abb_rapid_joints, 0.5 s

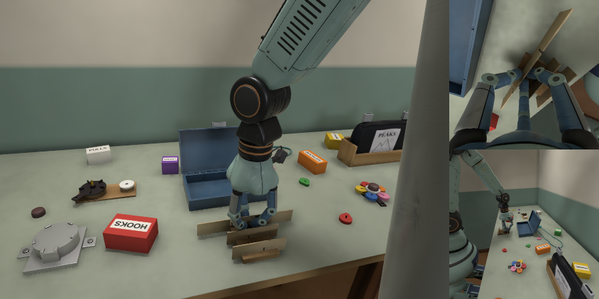R joints -23 3 136 -8 31 -147, 274 120 28, 0 0 -100, -100 6 0, 10, tips 0 -13 147, 11 6 147, -11 6 147. Torso joints 155. Base. Camera -95 313 386, 84 -31 -44, -33 -94 4
MoveAbsJ [-22.5,2.9,135.7,-8.5,31.0,-147.0], vmax, fine, tool0;
g_MoveTo 9.7;
Set_thumb [0.0,-13.0,146.5];
Set_index [11.3,6.3,146.8];
Set_middle [-11.0,6.0,146.8];
Set_torso [155.0];
Set_base [0.0,0.0,0.0];

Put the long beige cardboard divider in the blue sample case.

g_MoveTo 0.0;
Set_thumb [0.0,1.4,140.3];
Set_index [-6.5,-4.2,136.6];
Set_middle [6.8,-4.1,136.5];
